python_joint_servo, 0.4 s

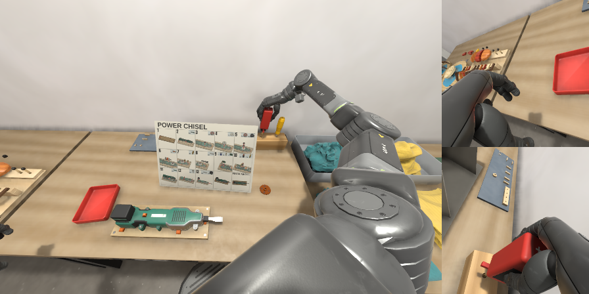R joints 57 72 -46 57 -69 75 117, 470 -556 193, 3 5 -100, 75 66 5, 29, tips 11 25 124, 21 68 127, 5 70 127, -12 54 120, -28 61 108. L joints 107 89 -114 131 48 -60 63, 398 368 202, 10 2 -99, -98 -15 -10, 66, tips 15 -6 124, 24 -87 126, 6 -87 125, -10 -40 66, -22 -40 59. Torso joints 396. Base. Head -31 46. Camera 60 -43 630, 59 -36 -72, -52 -85 0
right.servo_j([0.992, 1.249, -0.809, 1.001, -1.211, 1.316, 2.043])
right.gripper.move(0.029)
right.move_thumb(0.011, 0.025, 0.124)
right.move_index(0.021, 0.068, 0.127)
right.move_middle(0.005, 0.070, 0.127)
right.move_ring(-0.012, 0.054, 0.120)
right.move_little(-0.028, 0.061, 0.108)
left.servo_j([1.870, 1.557, -1.993, 2.282, 0.841, -1.045, 1.093])
left.gripper.move(0.066)
left.move_thumb(0.015, -0.006, 0.124)
left.move_index(0.024, -0.087, 0.126)
left.move_middle(0.006, -0.087, 0.125)
left.move_ring(-0.010, -0.040, 0.066)
left.move_little(-0.022, -0.040, 0.059)
torso.move(0.396)
base.move(0.000, 0.000, 0.000)
head.move(-0.548, 0.801)

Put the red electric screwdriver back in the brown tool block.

right.servo_j([0.968, 1.237, -0.811, 0.982, -1.203, 1.295, 2.017])
right.gripper.move(0.014)
right.move_thumb(0.017, 0.066, 0.107)
right.move_index(0.020, 0.043, 0.117)
right.move_middle(0.005, 0.053, 0.121)
right.move_ring(-0.012, 0.054, 0.119)
left.move_middle(0.006, -0.088, 0.125)
left.move_ring(-0.010, -0.040, 0.065)
left.move_little(-0.021, -0.040, 0.059)
head.move(-0.547, 0.801)
